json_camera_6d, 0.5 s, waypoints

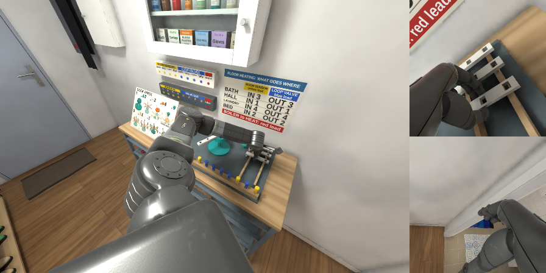R 572 28 9, 0 76 65, 90 -27 33, 96, tips 15 -12 123, 21 106 124, 4 106 125, -13 107 122, -28 104 102. L 294 113 784, 0 76 65, -56 54 -63, 18, tips 15 -29 125, 24 -62 125, 7 -62 126, -10 -40 66, -22 -39 59. Base. Head 65 40. Camera 637, 0 -76 -65
{"right": {"position": [0.572, 0.028, 0.009], "rotation": [-0.428, -0.588, 0.686, 0.904, -0.274, 0.329], "gripper": 0.096, "thumb": [0.015, -0.012, 0.123], "index": [0.021, 0.106, 0.124], "middle": [0.004, 0.106, 0.125], "ring": [-0.013, 0.107, 0.122], "little": [-0.028, 0.104, 0.102]}, "left": {"position": [0.294, 0.113, 0.784], "rotation": [0.831, 0.360, -0.424, -0.556, 0.539, -0.633], "gripper": 0.018, "thumb": [0.015, -0.029, 0.125], "index": [0.024, -0.062, 0.125], "middle": [0.007, -0.062, 0.126], "ring": [-0.010, -0.040, 0.066], "little": [-0.022, -0.039, 0.059]}, "base": [0.000, 0.000, 0.000], "head": [1.131, 0.706]}

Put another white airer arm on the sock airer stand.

{"right": {"position": [0.572, 0.028, 0.009], "rotation": [-0.427, -0.584, 0.690, 0.904, -0.278, 0.325], "gripper": 0.096, "thumb": [0.015, -0.012, 0.123], "index": [0.021, 0.106, 0.124], "middle": [0.004, 0.106, 0.125], "ring": [-0.013, 0.107, 0.122], "little": [-0.028, 0.104, 0.102]}, "left": {"position": [0.244, 0.061, 0.747], "rotation": [0.678, 0.476, -0.560, -0.735, 0.437, -0.519], "gripper": 0.000, "thumb": [0.017, -0.047, 0.119], "index": [0.023, -0.055, 0.123], "middle": [0.006, -0.053, 0.122], "ring": [-0.010, -0.040, 0.061], "little": [-0.021, -0.039, 0.056]}, "base": [0.000, -0.001, -0.001], "head": [1.124, 0.706]}
